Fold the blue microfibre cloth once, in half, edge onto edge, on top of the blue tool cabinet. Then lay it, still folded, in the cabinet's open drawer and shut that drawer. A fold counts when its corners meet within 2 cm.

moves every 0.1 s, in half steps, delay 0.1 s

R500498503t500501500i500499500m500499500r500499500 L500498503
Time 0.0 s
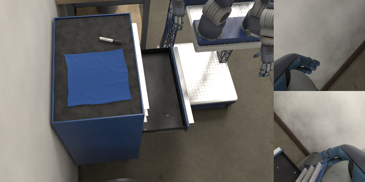C562 R558772493500600500512500401081t513490603i518589604m503589605r489590602e626704544 L644771430500600500488500599081t513510603i518411604m503411605r489410602e677704528

R492504491t500511501i500488501m500488500r500488500
R476514475t500512501i500486501
R461526456t500514500i500487500m500488500r500489500
R452534444500498500500t500512500i500489500m500488500r500489500
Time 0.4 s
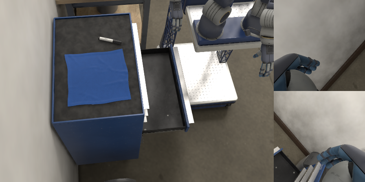C562 R553775488500600500512500401062t513502604i518575605m503577605r490578602e619703539 L644771430500600500488500599081t513510603i518411604m503411605r489410602e677704528

R443540435t500513500i500488500m500488500r500488500
R437544431499498502500t500512500i500489500m500488500r500488500
R435544429t500506500i500498500m500499500r500493500
R440542430500498500500t501519496i500490498m500495499r500494500
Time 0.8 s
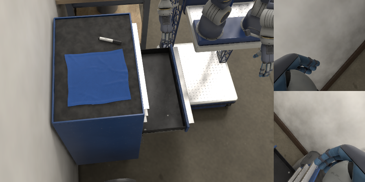C562 R541784473500600500514500401036t513516604i518563605m503565605r490564602e603704524 L644771430500600500488500599081t513510603i518411604m503411605r489410602e677704528

R443544433t500501500i500498500m500498500r500497500
R441548431497498500500t501515496i500488497m500492498
R443548430t500495501i500502500m500499500
R447548428t500494502i500503501m500499501
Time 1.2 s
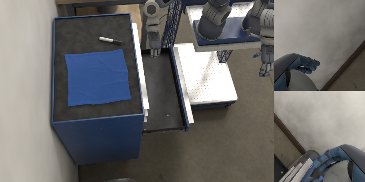C562 R530793459501600500515500401019t513526603i518555604m503560604r490561602e591709512 L644771430500600500488500599081t513510603i518411604m503411605r489410602e677704528

R451546429499498502500t499491502m500501501
R450546430
R449548432
R446550432500498500500
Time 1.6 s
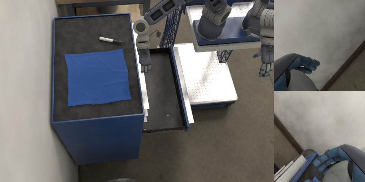C562 R519804443500600500517500401030t512518604i518560605m503561605r490561602e578718499 L644771430500600500488500599081t513510603i518411604m503411605r489410602e677704528

R446554432
R446558435
R448556439499500502500
R449552445
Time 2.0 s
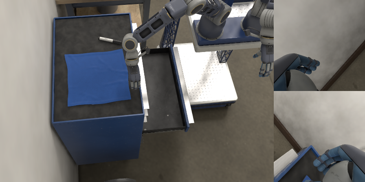C562 R507816428501600500518500402030t512518604i518560605m503561605r490561602e566732487 L644771430500600500488500599081t513510603i518411604m503411605r489410602e677704528

R456542452499498502500
R466530465
R481516478
R493504492
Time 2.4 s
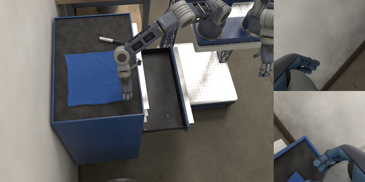C562 R498825418500600500519500402030t512518604i518560605m503561605r490561602e556749480 L644771430500600500488500599081t513510603i518411604m503411605r489410602e677704528

hold
hold
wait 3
R500496503
R502494504
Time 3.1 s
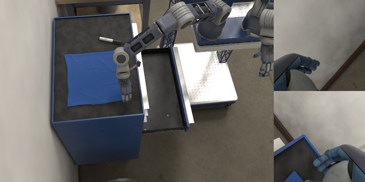C562 R498825418500600500519500402030t512518604i518560605m503561605r490561602e556749480 L644771430500600500488500599081t513510603i518411604m503411605r489410602e677704528

hold
R500498503
hold
R502500504
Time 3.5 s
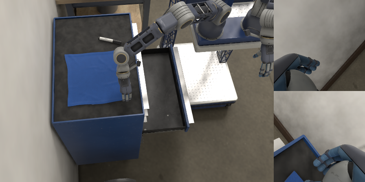C562 R498825418500600500519500402030t512518604i518560605m503561605r490561602e556749480 L644771430500600500488500599081t513510603i518411604m503411605r489410602e677704528

R503506510
R504514515
R504524518
R504532518
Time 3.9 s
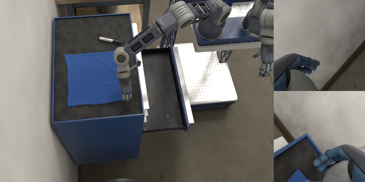C562 R499828420500600500519500402030t512518604i518560605m503561605r490561602e556749481 L644771430500600500488500599081t513510603i518411604m503411605r489410602e677704528

R504536515
R503534510
R502526504
R500518503
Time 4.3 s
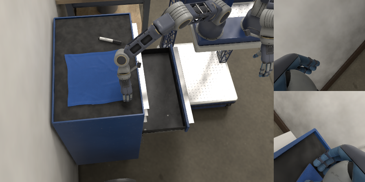C562 R499835422500600500519500402030t512518604i518560605m503561605r490561602e554751481 L644771430500600500487500599081t513510603i518411604m503411605r489410602e677704528

R500510503
R500508503
hold
hold
Ri500501500
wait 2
R502506504t500505500i500495500m500495500r500494500
R501506506t500504500
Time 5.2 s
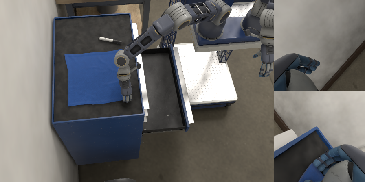C562 R499836422500600500519500402030t513518604i518560605m503561605r490561602e554751480 L644771430500600500488500599081t513510603i518411604m503411605r489410602e677704528

R501504506t500504500i500495500m500495500r500494500
R502504507t500504500i500495500m500495500r500494500
R501504508t500504500i500495500m500495500r500494500
R501504508t500504500i500495500m500495500r500494500
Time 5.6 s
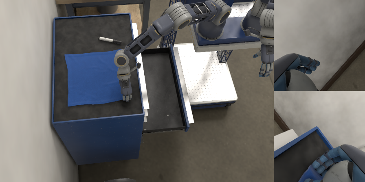C562 R499836422500600500519500402022t513520604i518554605m503555605r490554603e554751481 L644771430500600500488500599081t513510603i518411604m503411605r489410602e677704528

R501504508t500504500i500495500m500495500r500494500
R500504507t500504500i500495500m500495500r500494500
R500504507t500504500i500494500m500495500r500494499
Rt500505500i500494500m500495500r500494499
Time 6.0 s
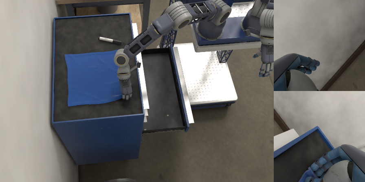C562 R499836423500600500519500402011t513524604i518548606m503548605r489546603e554751481 L644771430500600500487500599081t513510603i518411604m503411605r489410602e677704528

Rt500505500i500494499m500495500r500494500
Rt500506500i500493498m500495500
Rt500502499m500494499r500497500
Rt500505499i500498499m500498499
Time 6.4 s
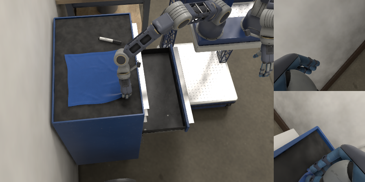C562 R499836424500600500519500402004t513526605i518542605m503543606r489539603e554750481 L644771430500600500488500599081t513510603i518411604m503411605r489410602e677704528

Rt501513496i499494498m500496498
R501500506t502521493i498490496m501495497
R500484510498502499500t502525490i498487494m501493496
R499460514
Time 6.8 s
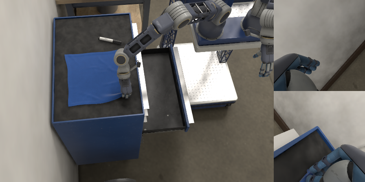C562 R499836424500600500519500402002t512528605i517542605m503542606r489538602e554750482 L644771430500600500488500599081t513510603i518411604m503411605r489410602e677704528

R498434526496502499500
R497418540491500498500
R497414558485500496500
R493418572481500496500
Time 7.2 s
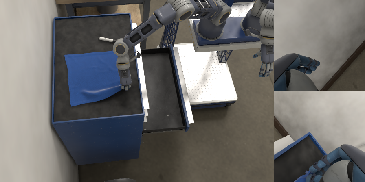C562 R498820432502600493517493402001t513528605i518542605m504542606r489538602e556740490 L644771430500600500488500599081t513510603i518411604m503411605r489410602e677704528

R488430586478500496500
R484446595478500496500
R483464600478500496500t502523491
R481480603478500496500
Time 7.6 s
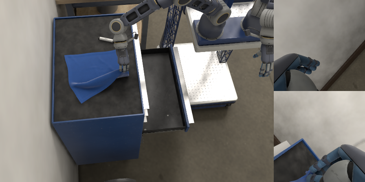C562 R495809448504598480517479404001t513529604i518542606m504543606r489538602e555733501 L644771430500600500487500599081t513510603i518411604m503411605r489410602e677704528

R479500604476500495500e474508555
R482518601478500496500
R485538591480498497500
R486548579482500497500i498486494
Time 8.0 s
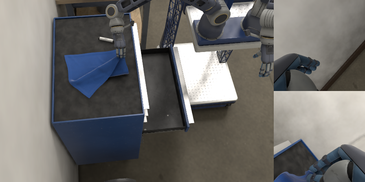C562 R491810469507593464516463408001t513529604i518543606m504543606r489538602e550734514 L644771430500600500487500599081t513510603i518411604m503411605r489410602e677704528

R489546559490500497500
R493536540
R496518519
R498504509
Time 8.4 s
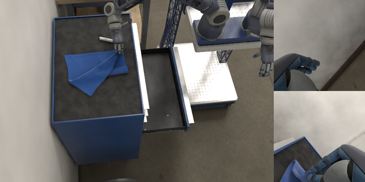C562 R488819479508590458516457411001t512529604i517543606m504543606r489538602e543741521 L644771430500600500488500599081t513510603i518411604m503411605r489410602e677704528

hold
hold
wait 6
R500516513
R499532522
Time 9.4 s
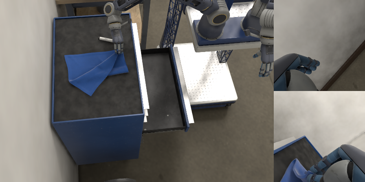C562 R488819480508590458516457411001t512529604i517543606m504543606r489538602e543741521 L644771430500600500488500599081t513510603i518411604m503411605r489410602e677704528

R498542526
R499542524
R500540520
R500532513
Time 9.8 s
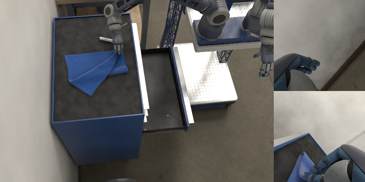C562 R487827484508590458516457411001t512529604i517543606m504543606r489538602e539746523 L644771430500600500487500599081t513510603i518411604m503411605r489410602e677704528

R500518507
hold
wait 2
Rt503520492i500488495m500494496r500502500
R499496504t501508497i501500499m500503499r499510501
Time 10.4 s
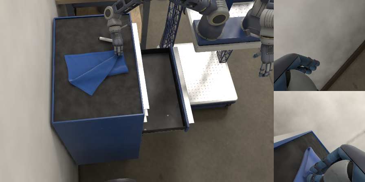C562 R487832485508590458516457411001t512529604i517543606m504543606r489538602e538749524 L644771430500600500488500599081t513510603i518411604m503411605r489410602e677704528

R498494506t500494499i501513500m500513499r499518501
R498494506t500488500i500517499m500513499r500517500
R500494510t500486501i500516499m500514500r501510499
R500494517t500492501i500508500m500508500r501507499
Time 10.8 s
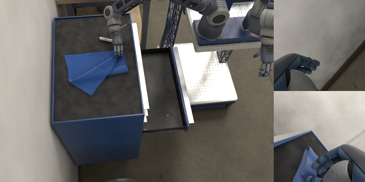C562 R487831486508590458516457411025t513520604i518558605m503557605r489556602e538749525 L644771430500600500488500599081t513510603i518411604m503411605r489410602e677704528

R496492532m500503500
R494486538
R496470522
R498454499500502500500t500501500r500501500
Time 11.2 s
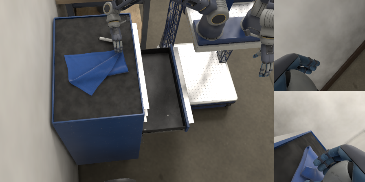C562 R485828492508590458516457411031t513517605i518561605m503560605r489560602e538748527 L644771430500600500487500599081t513510603i518411604m503411605r489410602e677704528

R491456476503508500500
R480470460506516499500
R467482443507524500500
R461490431508532499500
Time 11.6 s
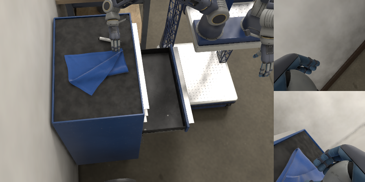C562 R481822484504592461506461408030t513518605i518561605m503560605r489561602e541743523 L644771430500600500488500599081t513510603i518411604m503411605r489410602e677704528

R461494426508534499500
R461496426510534500500
R459498427510534500500
R459498427510536500500
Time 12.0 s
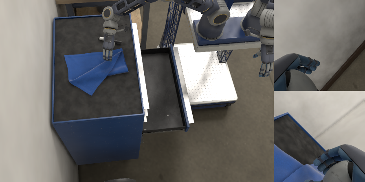C562 R473821470497594467485467407030t513518605i518561606m503560605r489561602e543742516 L644771430500600500488500599081t513510603i518411604m503411605r489410602e677704528

R458502429510536500500
R459504427510534497500
R462504424510534497500
R461500421510534497500
